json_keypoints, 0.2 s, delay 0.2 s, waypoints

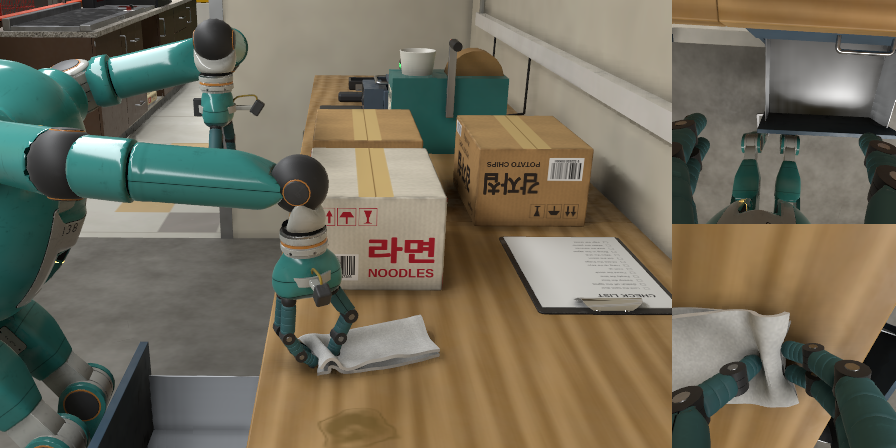R 619 -504 878, 7 3 -100, -93 -35 -7, 18, tips 0 -28 145, 12 6 147, -12 8 147. L 436 -51 994, 0 0 -100, 0 -100 0, 126, tips 0 75 145, 12 -74 147, -12 -74 147. Camera 650 -1397 1387, 0 94 -35, 100 0 0
{"right": {"points": [611.2, -506.7, 997.4, 637.1, -497.0, 879.1, 601.8, -510.2, 876.3], "thumb": [0.0, -28.0, 145.2], "index": [11.5, 5.9, 147.0], "middle": [-11.5, 7.9, 146.8]}, "left": {"points": [435.9, -50.9, 1113.7, 435.9, -124.0, 993.8, 436.0, 22.1, 993.7], "thumb": [0.0, 75.1, 145.4], "index": [11.5, -74.1, 146.5], "middle": [-11.5, -74.1, 146.5]}}

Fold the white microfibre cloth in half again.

{"right": {"points": [612.2, -507.6, 994.4, 633.3, -499.5, 875.6, 604.6, -510.1, 873.7], "thumb": [0.0, -25.9, 145.0], "index": [11.5, -1.2, 145.7], "middle": [-11.5, 1.2, 146.4]}, "left": {"points": [436.4, -51.3, 1113.5, 436.4, -124.4, 993.5, 436.4, 21.7, 993.5]}}
